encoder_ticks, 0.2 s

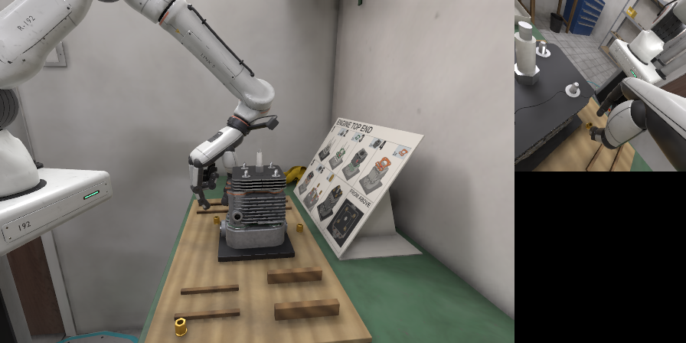R joints -33 39 94 -34 101 145, 456 214 876, 0 0 -100, -79 -61 0, 15, tips 22 40 176, 22 91 178, 9 61 105, -14 57 94, -30 55 84. Torso joints 548. Base. Camera 686 -410 1144, -18 94 -28, 98 18 -1
1677,2491,3119,1658,3199,3701,15,22,40,176,22,91,178,9,61,105,-14,57,94,-30,55,84,548,0,0,2048

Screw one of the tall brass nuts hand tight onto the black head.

1677,2495,3120,1661,3193,3704,8,22,48,174,23,82,176,9,62,103,-14,57,92,-30,55,83,548,0,0,2048
